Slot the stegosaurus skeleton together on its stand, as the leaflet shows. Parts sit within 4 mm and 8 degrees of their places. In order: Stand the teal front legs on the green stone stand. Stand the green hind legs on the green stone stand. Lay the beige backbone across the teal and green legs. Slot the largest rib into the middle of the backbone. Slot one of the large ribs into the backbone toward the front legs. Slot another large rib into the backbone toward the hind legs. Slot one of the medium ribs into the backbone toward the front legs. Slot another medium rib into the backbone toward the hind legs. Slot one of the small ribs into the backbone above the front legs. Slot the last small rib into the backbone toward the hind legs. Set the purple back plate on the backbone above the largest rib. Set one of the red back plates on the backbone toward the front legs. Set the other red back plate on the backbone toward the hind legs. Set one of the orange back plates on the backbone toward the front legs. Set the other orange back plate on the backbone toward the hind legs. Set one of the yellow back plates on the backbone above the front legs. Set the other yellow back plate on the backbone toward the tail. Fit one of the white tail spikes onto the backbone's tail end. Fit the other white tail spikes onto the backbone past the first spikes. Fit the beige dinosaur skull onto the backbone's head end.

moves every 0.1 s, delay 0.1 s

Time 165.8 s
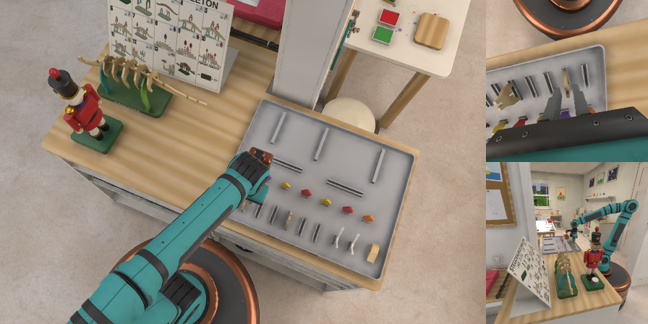C569 R506771322500600500408500538023

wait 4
R499500500
hold
hold
R499499499
hold
hold
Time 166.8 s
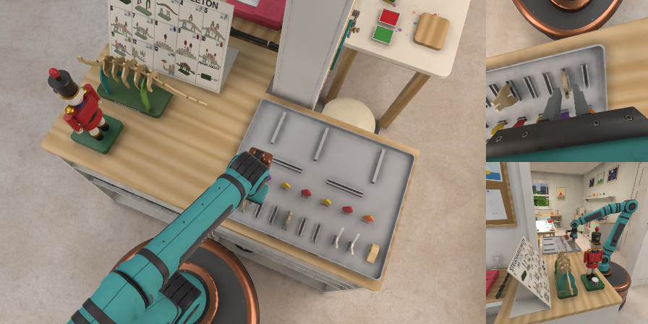C569 R506772322500600500408500538023

hold
R500499499500500500478
hold
hold
hold
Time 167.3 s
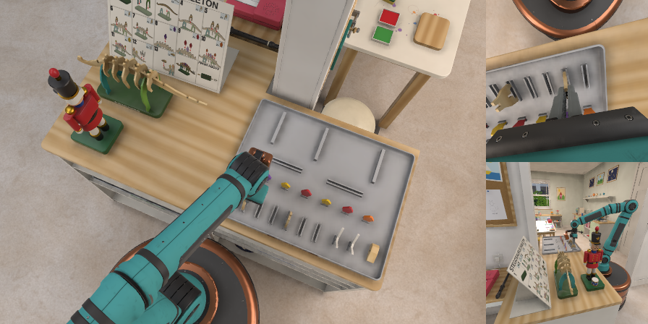C569 R506772322500600500408500538006

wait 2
R499492500
R499483500
R500470500
R500460500
R497453504
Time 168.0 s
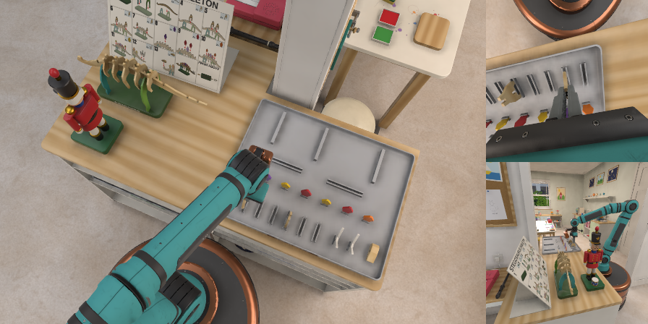C569 R506767322500600500408500538006

R492450510
R483456522
R475463534
R470470543
R467473548
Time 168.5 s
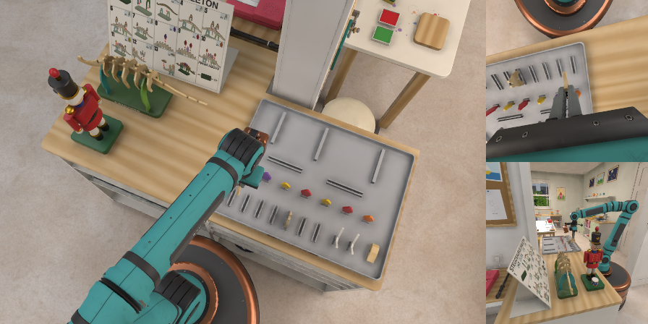C569 R501750329501600500408501538006

R465475550
R464476551
R463477552
R462477553
R462477553
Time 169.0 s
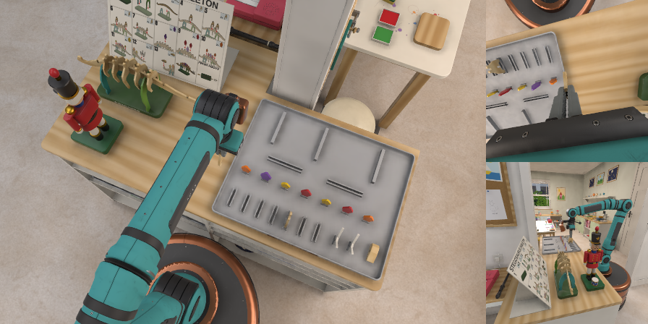C569 R488741349501600500408501538006

R462476553
R462476553
R462475553
R463476552
R463477552
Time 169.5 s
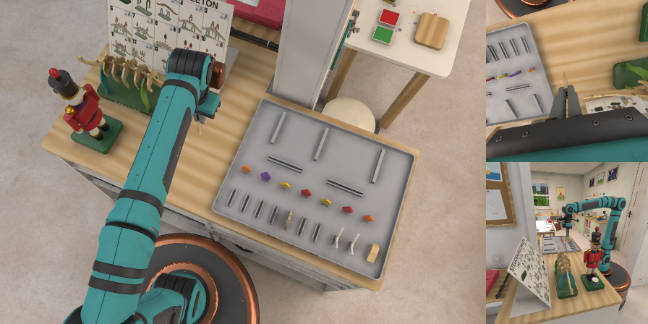C569 R473732369501600500408501538006

R464477552
R463477552
R460479550
R457482547501499501500
R451488541
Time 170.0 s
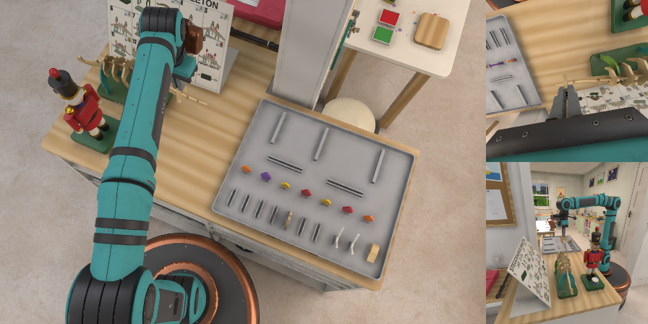C569 R459723389501600500408501538006

R445492537
R441495533
R438496532500500500500
R438496530
R437495529
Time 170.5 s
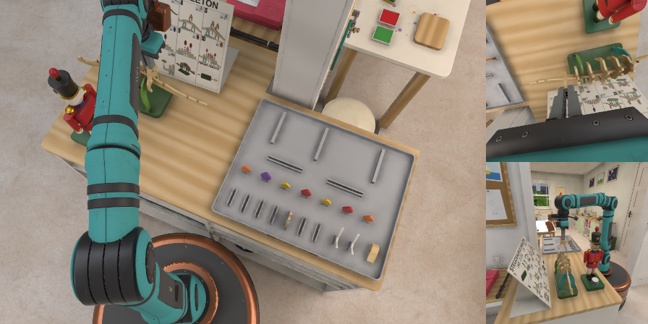C569 R437720403501600500407501537006

R438496529
R438496529
R440496529
R441496530
R441496529
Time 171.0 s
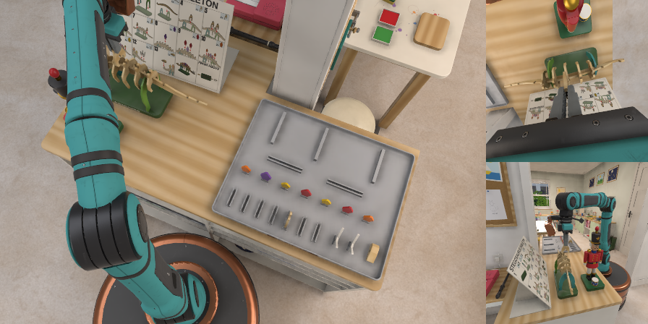C569 R413719415501600500407501537006

R441498529
R447505525
R456514522
R471529515
R484542509
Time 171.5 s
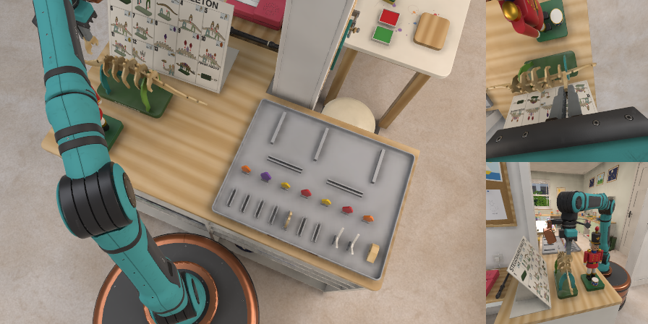C569 R393721425501600500407501537006

R494547504
R498545501
R500536499
R501527498
R501517498
